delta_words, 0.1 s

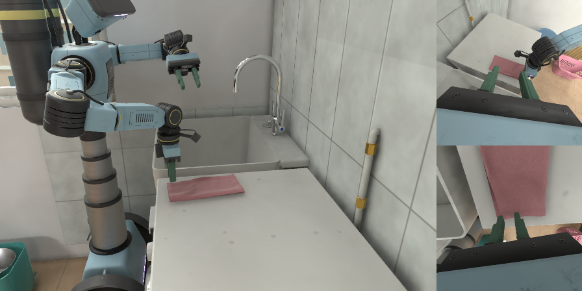R -156 526 971, 0 100 0, 28 0 -96, 22. L -98 266 1141, 30 60 -74, -94 3 -35, 44. Camera 1427, 0 40 92, 100 1 0

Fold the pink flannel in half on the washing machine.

R right 9 up 26 away 5 open 6 L right 0
